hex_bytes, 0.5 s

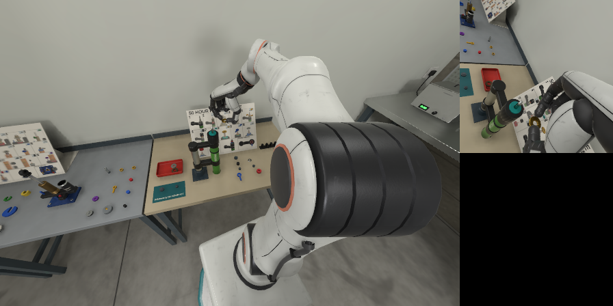R -23 400 557, 1 100 1, -82 0 57, 9, tips 24 44 155, 25 85 157, 9 64 89, -14 61 79, -31 59 72. Base. Head -23 48. Camera 1521, 0 74 67, 100 0 0

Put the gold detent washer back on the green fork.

9C79FF8E77FD80374BFFF800800800800800800800800800800800800800800800800800800800800
